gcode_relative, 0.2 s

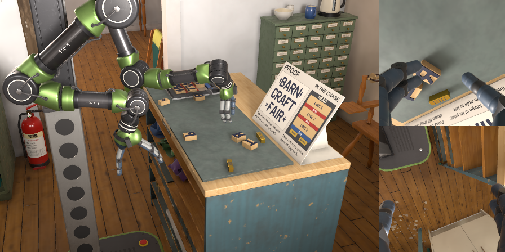R 108 -226 96, 27 -3 -96, 96 -11 27, 126, tips 0 -75 146, 12 74 147, -12 74 147. L 541 25 101, 13 -6 -99, 64 77 4, 54, tips 0 36 145, 12 -35 147, -12 -35 146. Base. Camera -68 -1429 876, 25 85 -47, 96 -29 -1

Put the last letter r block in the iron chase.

T2 G91 G1 X-1.5 Y-25.9 Z-8.7 A2.0 B2.3 C-14.9 S54.7
